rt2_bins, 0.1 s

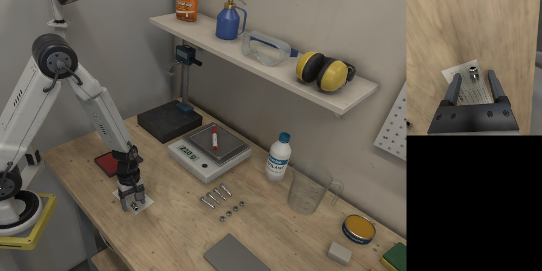R 384 148 21, 11 -15 -98, -80 -59 0, 50. Camera 558 -526 820, 3 80 -60, 100 2 8

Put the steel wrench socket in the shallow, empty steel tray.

0 128 128 128 128 128 128 67
